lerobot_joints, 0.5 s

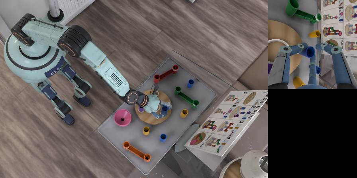R joints -5 45 86 101 23 -65, 696 157 875, 61 44 -66, 77 -51 38, 29, tips 0 -24 146, 16 9 144, -21 14 146. Torso joints 252. Camera 863 -337 2277, -24 31 -92, 79 61 1
{"j1.pos": -4.6, "j2.pos": 45.5, "j3.pos": 86.1, "j4.pos": 101.3, "j5.pos": 23.0, "j6.pos": -64.6, "grip.pos": 21, "thumb_x.pos": 0.0, "thumb_y.pos": -24.2, "thumb_z.pos": 146.1, "index_x.pos": 16.4, "index_y.pos": 9.4, "index_z.pos": 144.4, "middle_x.pos": -20.8, "middle_y.pos": 13.7, "middle_z.pos": 146.1, "t1.pos": 252.1}

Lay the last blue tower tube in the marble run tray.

{"j1.pos": -4.6, "j2.pos": 48.9, "j3.pos": 78.4, "j4.pos": 91.7, "j5.pos": 21.8, "j6.pos": -53.4, "grip.pos": 10, "thumb_x.pos": 0.0, "thumb_y.pos": -20.8, "thumb_z.pos": 145.1, "index_x.pos": 16.7, "index_y.pos": 9.4, "index_z.pos": 144.4, "middle_x.pos": -17.1, "middle_y.pos": 9.3, "middle_z.pos": 144.4, "t1.pos": 252.1}
